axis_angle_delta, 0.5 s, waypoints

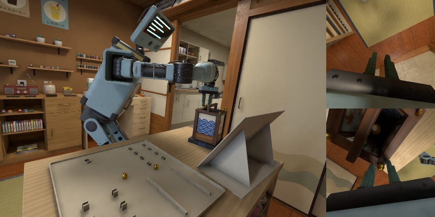R 580 -152 220, 0 0 -100, -99 -13 0, 29. L 380 434 239, 0 0 -100, -1 100 0, 20. Base. Camera 265 -1092 360, 4 98 -19, 100 -2 9

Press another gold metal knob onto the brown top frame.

right position: -1.0 -1.4 3.1; rotation: -0.76 0.38 0.52 0.5
left position: 0.0 0.0 0.0
base: 0.0 0.0 0.0
